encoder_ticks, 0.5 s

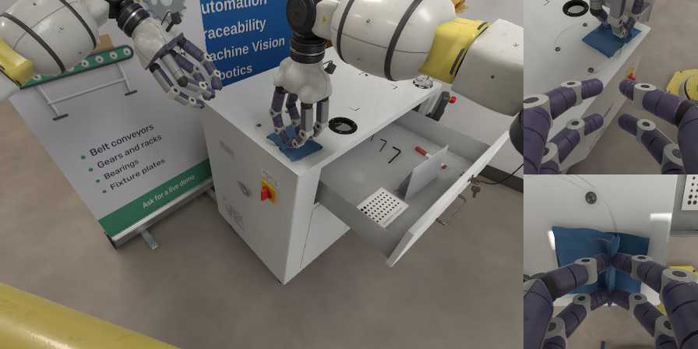R joints 99 -6 -97 51 -78 89 1, 810 113 894, 1 2 -100, -57 -82 -2, 0, tips 29 -12 235, 29 13 235, -29 11 234, -29 -14 234. L joints 81 49 -64 68 -61 90 -158, 828 399 981, 1 -70 -71, -100 -1 0, 22, tips 30 24 234, 29 -24 235, -29 -24 235, -29 24 235. Torso joints 531. Camera 149 23 1398, 67 20 -71, 29 -96 0
3179,1980,948,2632,1160,3058,2062,0,29,-12,235,29,13,235,-29,11,234,-29,-14,234,2968,2611,1320,2819,1359,3071,245,22,30,24,234,29,-24,235,-29,-24,235,-29,24,235,531

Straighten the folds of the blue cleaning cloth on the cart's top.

3168,1916,947,2519,1158,3066,2015,0,29,9,225,29,-17,220,-29,-14,221,-29,12,221,2968,2610,1320,2819,1359,3071,245,22,30,24,234,29,-24,234,-29,-24,235,-29,24,235,531
